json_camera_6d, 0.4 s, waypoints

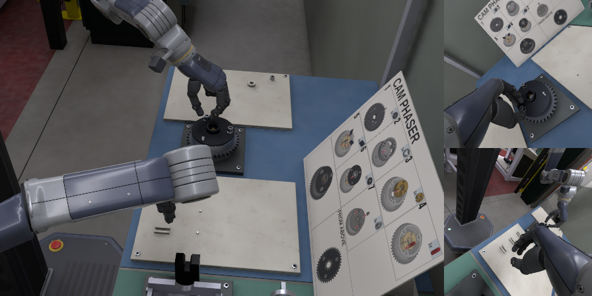R -96 111 878, -4 72 69, -28 -67 69, 10, tips 15 35 125, 23 59 125, 6 60 125, -10 40 66, -21 39 60. L -34 -82 1136, -4 74 67, -99 -14 9, 14, tips 15 -33 124, 23 -61 125, 6 -61 125, -10 -41 66, -22 -40 60. Base. Camera 802, 4 -72 -69
{"right": {"position": [-0.096, 0.111, 0.878], "rotation": [-0.959, 0.168, -0.231, -0.282, -0.670, 0.686], "gripper": 0.010, "thumb": [0.015, 0.035, 0.125], "index": [0.023, 0.059, 0.125], "middle": [0.006, 0.060, 0.125], "ring": [-0.010, 0.040, 0.066], "little": [-0.021, 0.039, 0.060]}, "left": {"position": [-0.034, -0.082, 1.136], "rotation": [-0.157, 0.662, -0.733, -0.987, -0.135, 0.089], "gripper": 0.014, "thumb": [0.015, -0.033, 0.124], "index": [0.023, -0.061, 0.125], "middle": [0.006, -0.061, 0.125], "ring": [-0.010, -0.041, 0.066], "little": [-0.022, -0.040, 0.060]}, "base": [0.000, 0.000, 0.000]}

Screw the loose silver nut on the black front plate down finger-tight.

{"right": {"position": [-0.096, 0.111, 0.878], "rotation": [-0.959, 0.168, -0.230, -0.282, -0.671, 0.686], "gripper": 0.010, "thumb": [0.015, 0.035, 0.125], "index": [0.024, 0.059, 0.125], "middle": [0.006, 0.061, 0.126], "ring": [-0.010, 0.040, 0.065], "little": [-0.021, 0.039, 0.060]}, "left": {"position": [-0.034, -0.078, 1.140], "rotation": [0.444, 0.629, -0.639, -0.895, 0.279, -0.347], "gripper": 0.001, "thumb": [0.015, -0.039, 0.124], "index": [0.023, -0.054, 0.125], "middle": [0.007, -0.053, 0.125], "ring": [-0.010, -0.041, 0.066], "little": [-0.022, -0.040, 0.060]}, "base": [0.000, 0.000, 0.000]}
